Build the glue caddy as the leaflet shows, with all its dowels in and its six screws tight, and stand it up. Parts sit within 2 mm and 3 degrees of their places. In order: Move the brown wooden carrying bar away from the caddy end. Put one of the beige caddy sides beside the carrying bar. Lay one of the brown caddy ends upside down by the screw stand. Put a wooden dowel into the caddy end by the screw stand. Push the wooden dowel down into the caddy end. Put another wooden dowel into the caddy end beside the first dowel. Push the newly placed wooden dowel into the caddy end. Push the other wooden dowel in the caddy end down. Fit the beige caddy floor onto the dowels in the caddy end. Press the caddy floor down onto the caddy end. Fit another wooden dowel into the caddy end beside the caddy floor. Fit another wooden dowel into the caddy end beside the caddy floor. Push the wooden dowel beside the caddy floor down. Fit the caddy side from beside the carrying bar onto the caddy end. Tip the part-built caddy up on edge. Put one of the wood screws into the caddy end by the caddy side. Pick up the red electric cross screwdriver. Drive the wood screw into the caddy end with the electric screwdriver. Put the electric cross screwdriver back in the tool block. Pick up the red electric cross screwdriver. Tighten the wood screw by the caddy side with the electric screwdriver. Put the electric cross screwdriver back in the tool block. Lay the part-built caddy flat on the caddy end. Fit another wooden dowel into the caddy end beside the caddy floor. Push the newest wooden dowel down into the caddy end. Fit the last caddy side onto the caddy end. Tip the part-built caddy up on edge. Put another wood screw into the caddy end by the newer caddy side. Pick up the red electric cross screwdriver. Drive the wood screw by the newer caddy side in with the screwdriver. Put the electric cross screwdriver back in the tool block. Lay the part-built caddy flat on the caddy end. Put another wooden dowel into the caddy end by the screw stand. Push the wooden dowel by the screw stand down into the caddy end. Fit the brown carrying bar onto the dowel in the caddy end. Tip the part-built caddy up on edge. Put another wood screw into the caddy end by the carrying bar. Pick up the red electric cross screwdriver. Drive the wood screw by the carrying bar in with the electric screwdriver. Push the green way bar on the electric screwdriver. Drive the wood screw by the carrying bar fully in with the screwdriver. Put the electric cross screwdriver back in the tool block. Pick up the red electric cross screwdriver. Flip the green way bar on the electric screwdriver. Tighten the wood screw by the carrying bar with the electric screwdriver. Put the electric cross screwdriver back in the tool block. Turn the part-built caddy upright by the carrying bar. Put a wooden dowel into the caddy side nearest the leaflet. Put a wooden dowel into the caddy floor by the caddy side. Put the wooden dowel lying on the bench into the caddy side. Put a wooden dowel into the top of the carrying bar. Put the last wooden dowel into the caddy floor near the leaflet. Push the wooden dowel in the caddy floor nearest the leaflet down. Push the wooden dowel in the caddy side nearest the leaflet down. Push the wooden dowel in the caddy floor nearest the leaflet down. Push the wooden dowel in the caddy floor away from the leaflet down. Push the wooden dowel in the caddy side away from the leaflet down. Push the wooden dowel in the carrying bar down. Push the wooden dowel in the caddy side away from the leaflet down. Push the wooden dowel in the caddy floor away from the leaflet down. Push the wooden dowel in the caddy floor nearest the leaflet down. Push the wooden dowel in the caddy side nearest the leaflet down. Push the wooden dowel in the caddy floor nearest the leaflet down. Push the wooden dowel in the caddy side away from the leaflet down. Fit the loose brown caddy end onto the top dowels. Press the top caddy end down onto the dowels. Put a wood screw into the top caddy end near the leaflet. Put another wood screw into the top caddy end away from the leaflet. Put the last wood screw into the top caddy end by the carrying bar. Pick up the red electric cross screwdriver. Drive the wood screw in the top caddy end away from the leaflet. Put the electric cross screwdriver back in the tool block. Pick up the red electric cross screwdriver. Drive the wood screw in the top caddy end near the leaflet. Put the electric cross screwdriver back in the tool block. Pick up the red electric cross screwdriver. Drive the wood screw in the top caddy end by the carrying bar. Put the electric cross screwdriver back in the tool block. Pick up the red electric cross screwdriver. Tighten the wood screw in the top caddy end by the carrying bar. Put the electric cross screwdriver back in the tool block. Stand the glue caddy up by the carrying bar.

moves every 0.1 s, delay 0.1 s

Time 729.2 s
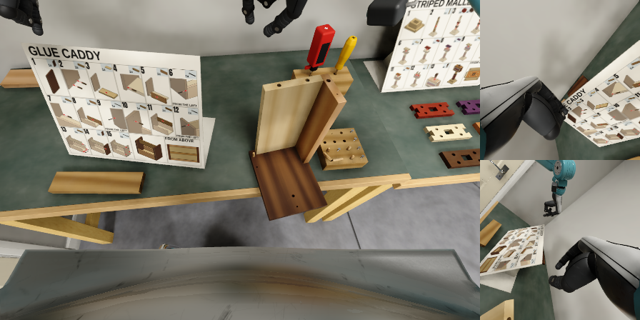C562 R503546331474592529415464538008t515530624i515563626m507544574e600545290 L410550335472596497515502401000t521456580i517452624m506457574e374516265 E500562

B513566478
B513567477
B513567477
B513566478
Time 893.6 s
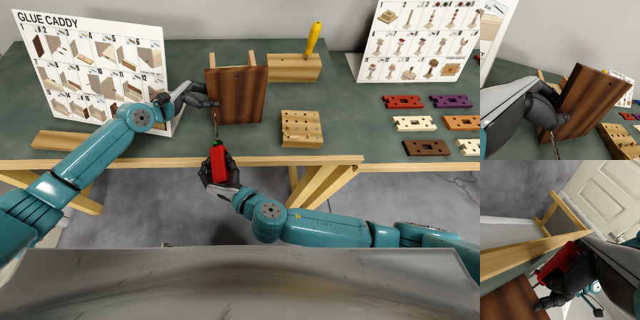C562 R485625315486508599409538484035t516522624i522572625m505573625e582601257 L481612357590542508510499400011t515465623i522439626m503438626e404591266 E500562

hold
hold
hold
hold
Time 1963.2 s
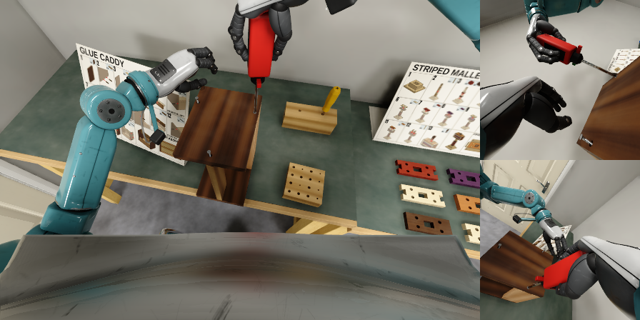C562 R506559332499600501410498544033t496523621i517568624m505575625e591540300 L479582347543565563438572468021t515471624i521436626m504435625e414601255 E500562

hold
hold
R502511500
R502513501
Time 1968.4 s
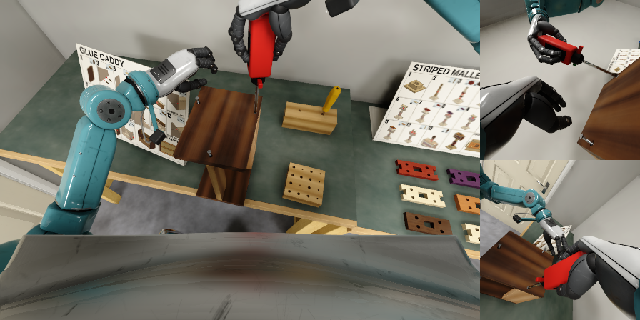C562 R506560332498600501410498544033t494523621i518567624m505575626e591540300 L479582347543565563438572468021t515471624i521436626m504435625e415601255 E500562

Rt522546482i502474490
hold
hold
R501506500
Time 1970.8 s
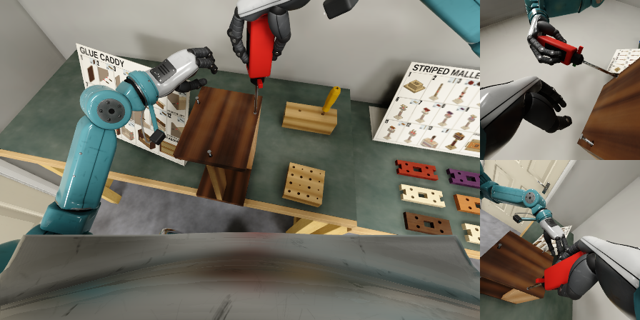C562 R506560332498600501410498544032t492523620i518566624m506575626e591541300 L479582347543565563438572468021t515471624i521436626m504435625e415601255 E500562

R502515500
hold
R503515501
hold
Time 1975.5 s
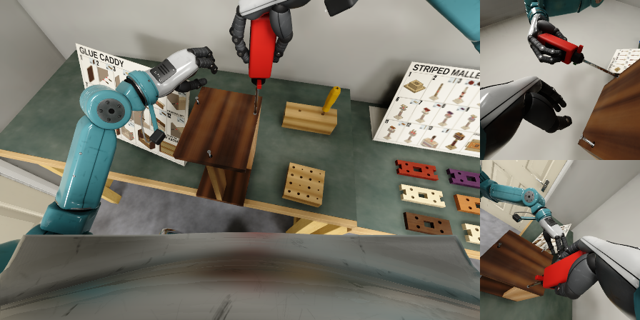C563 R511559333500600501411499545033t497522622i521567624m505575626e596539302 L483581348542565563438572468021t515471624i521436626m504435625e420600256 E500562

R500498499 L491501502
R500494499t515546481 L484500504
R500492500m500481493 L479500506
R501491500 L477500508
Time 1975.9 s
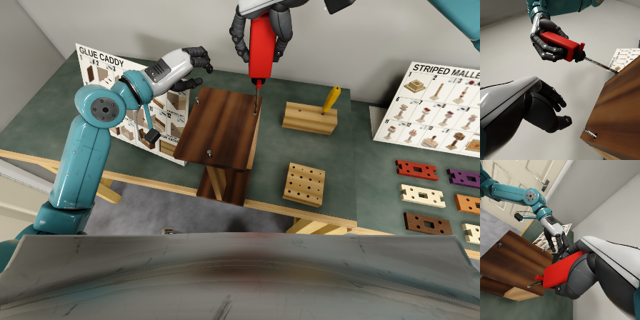C564 R511558333500600500411500545033t497522621i518567624m505575626e596538302 L480581349542565563438572467021t515471624i521436626m504435625e416599255 E500562

R500490500 L476501509
R500489500t517545482m500481494 L477502508e488494500
R500488499 L478502507
R500488499 L479504507
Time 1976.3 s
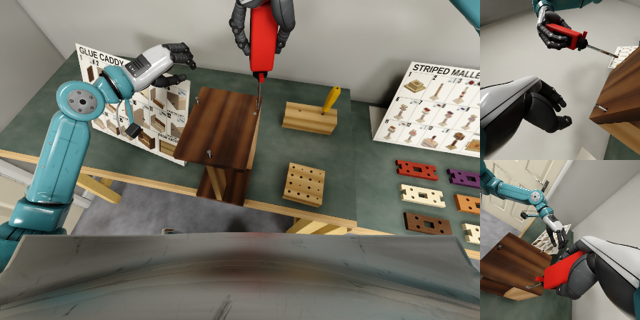C564 R511554333500600500411500545032t494523621i518567624m505575626e595535303 L468581353542565563438572468021t515471624i521436626m504435625e408595256 E500562

R500489500 L479506507
R500491500t517544483e501492500 L479508507
R500493500 L479509506
L482507506
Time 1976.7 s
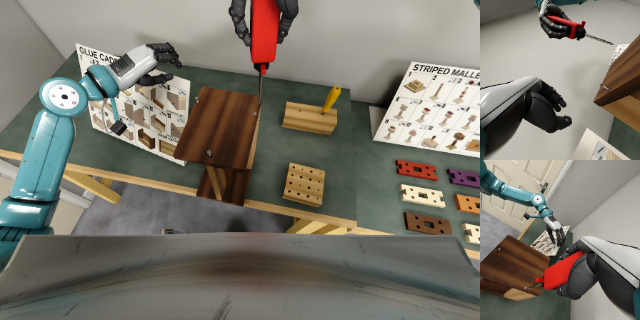C564 R511550333500600500411500545032t493523620i518566624m505574626e594533303 L459584356542565563438572468021t515471624i521436626m504435625e405593255 E500562

L487506505
L491505504
L494504502
L497502501
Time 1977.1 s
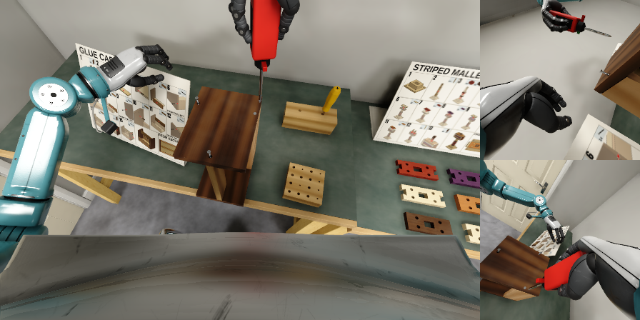C564 R511549333500600500411500545031t492523620i518566624m506574626e594532303 L454586358542565563438572468021t515471624i521436626m504435625e404593255 E500562

hold
hold
Rt517544484
R501499500
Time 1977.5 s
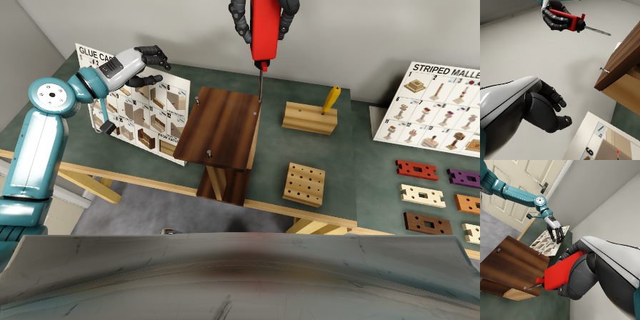C564 R511549333500600500411500545031t491523620i518566624m506574626e594532303 L454586358542565563438572468021t515471624i521436626m504435625e404593255 E500562

R507497502
R514495504
R522493508
R527493510500501500500
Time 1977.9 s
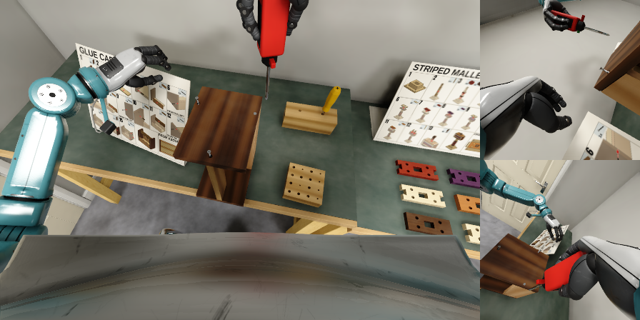C564 R517548335500600500411500545031t490524619i518565624m506574626e598532301 L454586358542565563438572468021t515471624i521436626m504435625e404593255 E500562

R526498511501505500500
R521503512501509500500
R514509514501512499500
R510513516501514499500
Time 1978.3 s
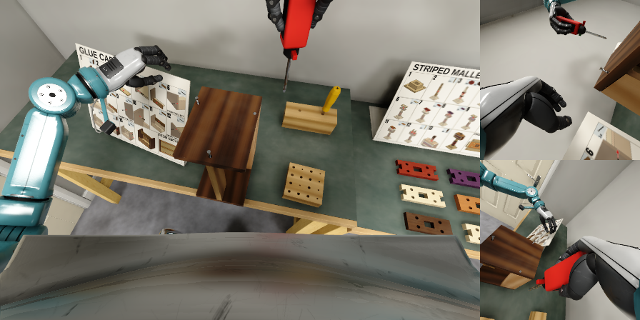C564 R526549340500600501416500555031t490524619i518565624m506574626e603533298 L454586358542565563438572468021t515471624i521436626m504435625e404593255 E500562

R509515516501514499500
R510515515502514499500
R511514515502514500500
R510513515502514500500
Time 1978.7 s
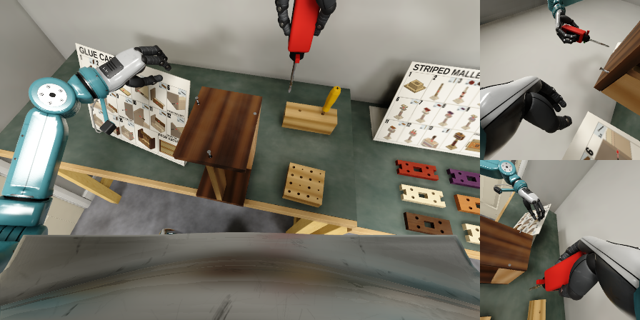C564 R530556347501600502430499571030t490524619i518565624m506574626e605536297 L454586358542565563438572468021t515471624i521436626m504435625e404593255 E500562

R510513515501514499500
R510514515501514499500
R510514515502514499500
R510513515502514499500
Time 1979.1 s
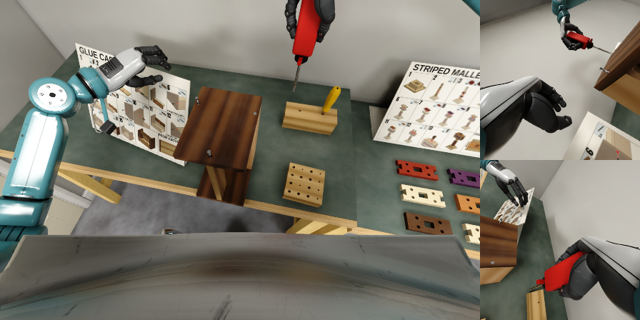C564 R534561353502600503444499583030t490524619i518565624m506574626e605538297 L454586358542565563438572468021t515471624i521436626m504435625e404593255 E500562

R510513515502514500500
R510514515501514500500
R511514514501514499500t520544484i502476490
R511513514502514499500e498502501
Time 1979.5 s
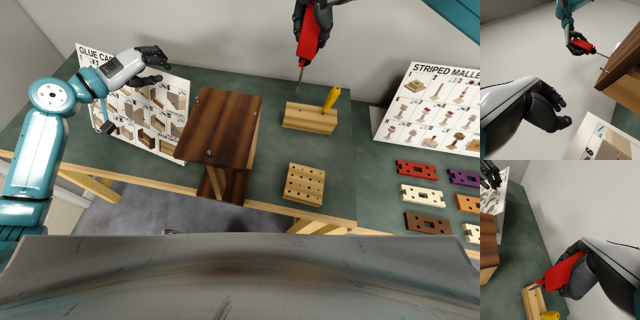C564 R539568360503600504463498593030t490524619i518565624m506574626e605540297 L454586358542565563438572468021t515471624i521436626m504435625e404593255 E500562

R510513514502514499500e497502501
R510513515502514499500i498479491e495504503
R510515516501514500500e493506503
R510516517501514500500e492507503
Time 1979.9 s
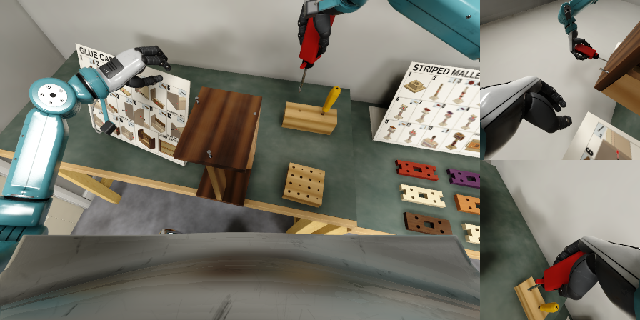C563 R543574366506600505483496598029t491524620i522563624m507574626e603542297 L454587358542565563438572467021t515471624i521436626m504435625e404593255 E500562

R511519517502512499500e493507502
R512524515501510499500t521544484e495510502
R513525516501510499500e495511501
R513526517501509499500e493511502
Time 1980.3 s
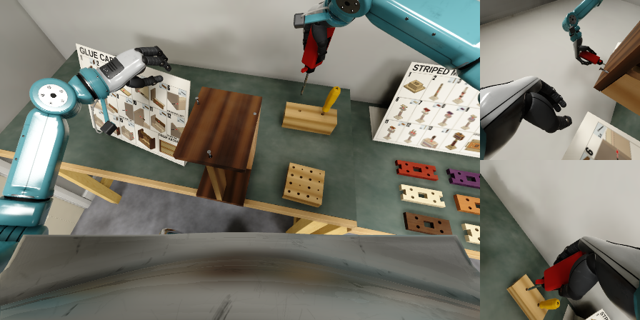C562 R545586373507600505503495600030t491524620i522563624m507574626e595548297 L449588357543565563438572468021t515471624i521436626m504435625e399594255 E500562

R512528516501509500500e492511501
R511530514501509500500e491512501
R510530512501509499500e491512501
R509531510501507499500e491513500
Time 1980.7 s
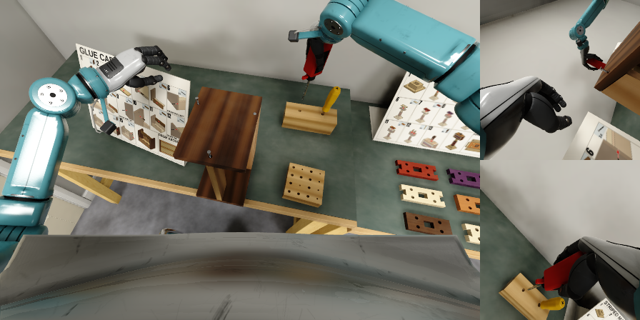C564 R554598381508600505516494599030t491524620i522563624m506574626e596552299 L454587358542565563438572467021t515471624i521436626m504435625e404593255 E500562

R506528506501504500500e493512499
R503523503e495510498
R501516501e497507499
R499509500e499504500
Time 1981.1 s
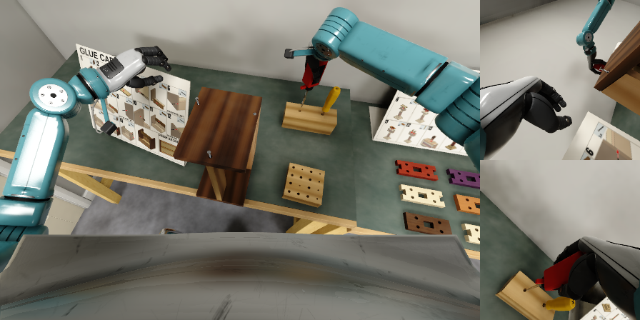C564 R556608382508600505520493598030t491524620i522563624m506574626e594556299 L454587358542565563438572468021t515471624i521436626m504435625e404593255 E500562

R499503499
R499500499
Rt522544483
hold
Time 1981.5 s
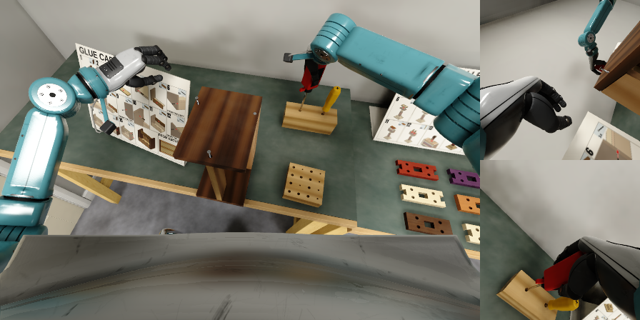C564 R556610382508599506519493598030t491524620i522563624m506574626e593557299 L454586358542565563438572468021t515471624i521436626m504435625e404593255 E500562

R500499500
hold
R500499500t520542485i498480491m499483494
R500501500t519537489i498483493m499485495
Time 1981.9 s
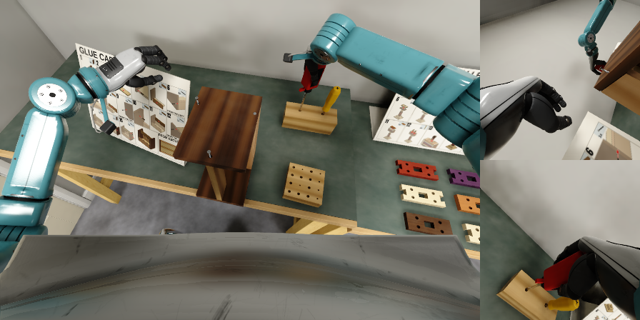C564 R556610382508600506519493598030t492523620i522564624m507574626e593557299 L454586358542565563438572468021t515471624i521436626m504435625e404593255 E500562

R500503500t518533492i498486495m499486496
R500505500t517531493i498487495m499487496
R500505500t515529494i498487496m499488497
R500506500t513528494i499487496m499489497
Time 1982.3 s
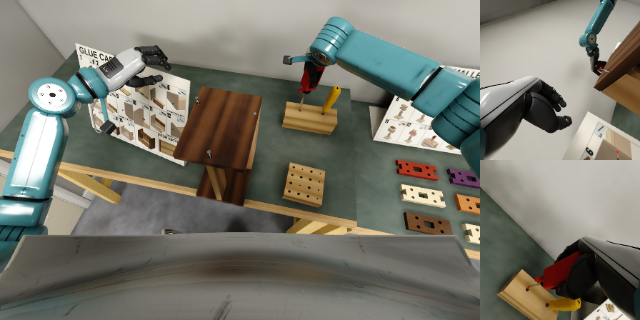C564 R556612382508600506519493598033t496522621i521566624m506574626e593558298 L454586358542565563438572468021t515471624i521436626m504435625e404593255 E500562

R500506499t511527494i499488496
R499507499m500490497
R499508500t510526494
R499505500i499488496
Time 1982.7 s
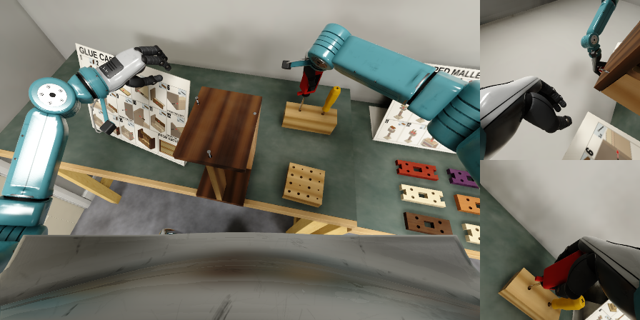C564 R556616382509599505519493598033t496522621i521566624m506574626e592559298 L454586358542565563438572468021t515471624i521436626m504435625e404593255 E500562

Rt509525495
hold
hold
hold
R500505500t509525495i499489497
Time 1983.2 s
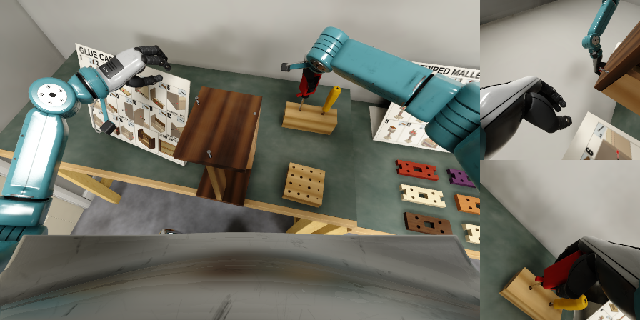C564 R556616382509599506519493598033t495522621i521566624m506574626e592560298 L454586358542565563438572468021t515471624i521436626m504435625e404593255 E500562

R499511500
R500514499
R500513499t509524495
R500512500
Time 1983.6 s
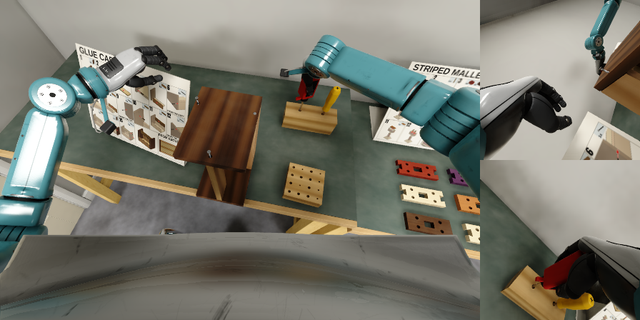C564 R556622382508599505519493598033t495522621i520566624m506574626e591562298 L454586358542565563438572467021t515471624i521436626m504435625e404593255 E500562

R499511500
R499509500m500491497
R500507500
R500505500
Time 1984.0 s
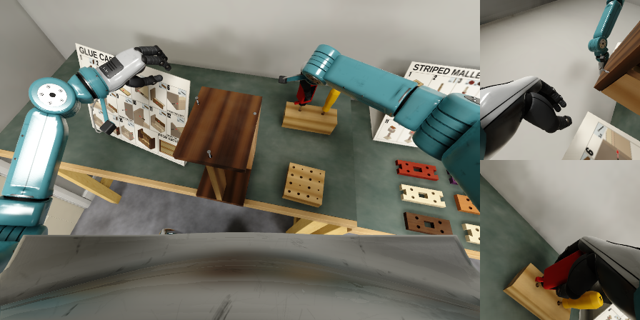C564 R556626382509599505519493598033t495522621i520566624m507574626e589564297 L454586358542565563438572467021t515471624i521436626m504435625e404593255 E500562

R499504500
R499502500
hold
hold
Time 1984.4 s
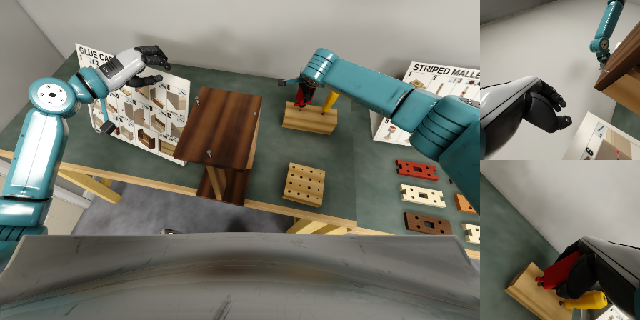C564 R556628382509599506519493598033t495522621i520566624m507574626e588565297 L454586358542565563438572468021t515471624i521436626m504435625e404593255 E500562

R500500500
R500502500t507518497i500492497m499493498
Rt502506499i500497499m500498499
Rt500499500i500501500m500501500
Rt500499500i500501500
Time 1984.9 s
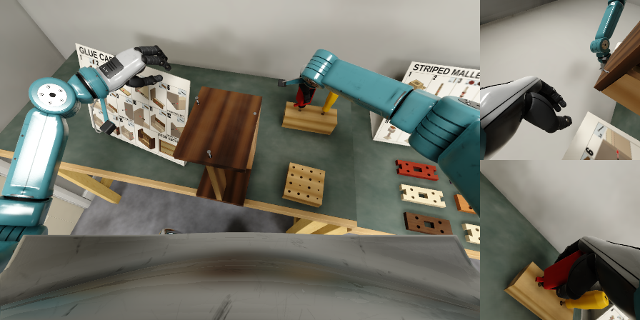C564 R556628382508599506519493598035t494521621i521567624m507575626e588565297 L454586358542565563438572468021t515471624i521436626m504435625e404593255 E500562

Rt501499500i500502500m500502500
Rt501498500i500502500m500503500
Rt501498500i499503500
Rt500498500m500501500
Rt502496501i500504501m500501500
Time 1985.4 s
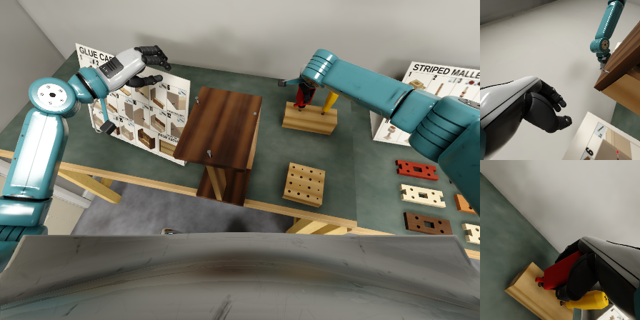C563 R555628382508599506519493598041t494518621i520571624m507578626e588565297 L454586358542565563438572468021t515471624i521436626m504435625e404593256 E500562

Rt510491503i501510501m499506500
Rt515493503i501510501m498505500
Rt515496502i501508500m498503499
Rt510499501
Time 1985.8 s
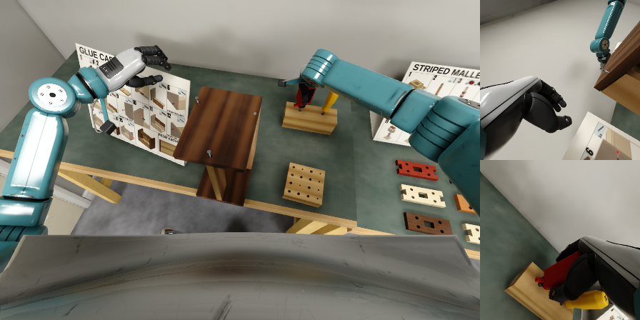C563 R556628382508599506519493598056t508510624i521581626m505583626e588565297 L454586358542565563438572468021t515471624i521436626m504435625e404593255 E500562

Rt506500501
Rt503499500i500502500m500502500
Rt502494500i500507500m500507500
hold
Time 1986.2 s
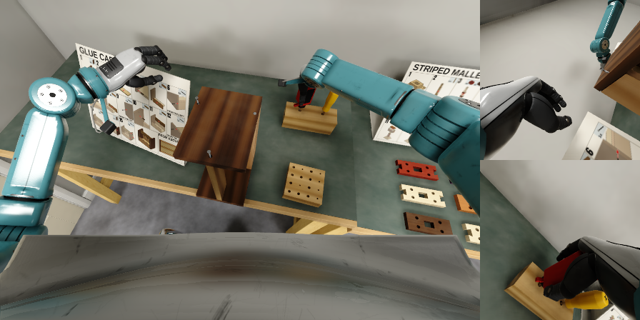C563 R556628382508599506519493598061t514509624i521585625m505585625e588565297 L454586358542565563438572468021t515471624i521436626m504435625e404593255 E500562

hold
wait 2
Rt500499500i500501500
R501498500500498500500
R502496500499496501500t500499500i500501500m500501500
